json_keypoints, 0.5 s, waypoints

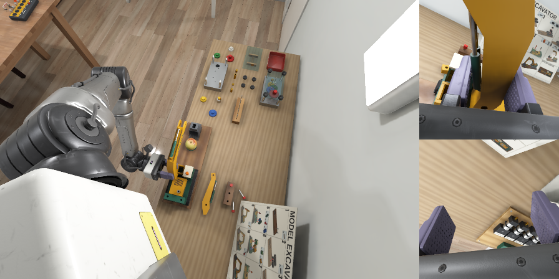R 60 -240 210, -2 -1 -100, 2 -100 1, 94. L 133 259 174, 72 -69 0, -66 -69 29, 39. Base. Head 61 69. Camera 187 48 937, 18 31 -93, 87 -49 0
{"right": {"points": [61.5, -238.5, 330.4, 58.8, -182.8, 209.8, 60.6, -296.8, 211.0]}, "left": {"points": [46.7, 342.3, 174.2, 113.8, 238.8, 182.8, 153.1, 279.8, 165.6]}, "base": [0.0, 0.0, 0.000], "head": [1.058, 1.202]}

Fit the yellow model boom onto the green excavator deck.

{"right": {"points": [61.3, -238.5, 330.2, 58.7, -182.5, 209.7, 60.6, -296.5, 210.7]}, "left": {"points": [56.5, 349.3, 167.7, 127.1, 250.2, 180.7, 159.7, 283.4, 166.5]}, "base": [-0.1, -0.1, 0.000], "head": [1.055, 1.201]}
